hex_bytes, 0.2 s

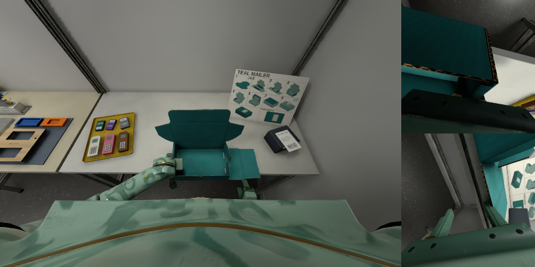R 208 732 161, 0 53 85, 11 -85 52, 69. L -132 661 260, -1 88 48, -100 -1 0, 10. Base. Head 0 57. Camera 1548, 0 84 54, 100 0 0

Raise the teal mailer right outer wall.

8408C079B7F78108375DE8007FA802800800800EB2800800800800800
